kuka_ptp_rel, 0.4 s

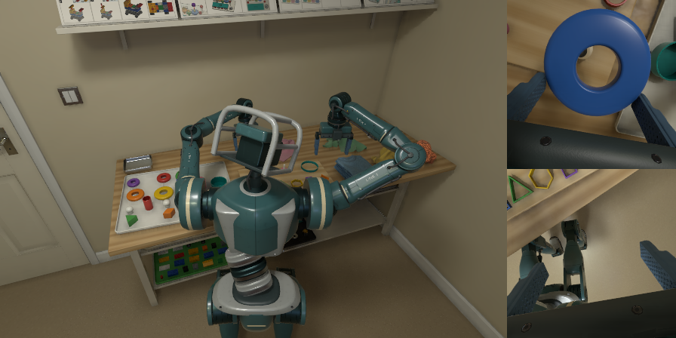R joints 0 122 39 114 -43 106 -138, 285 -303 289, 0 0 -100, 0 -100 0, 110. L joints 109 10 -95 58 -64 102 -112, 517 40 168, -17 -5 -98, -30 95 0, 102. Torso joints 251. Base. Camera -686 -4 909, 81 1 -59, 1 -100 -1

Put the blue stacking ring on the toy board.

L: PTP_REL {A1 -0.37, A2 -2.99, A3 0.33, A4 -1.86, A5 -0.03, A6 -0.36, A7 1.13}
L: GRIP(96.5)
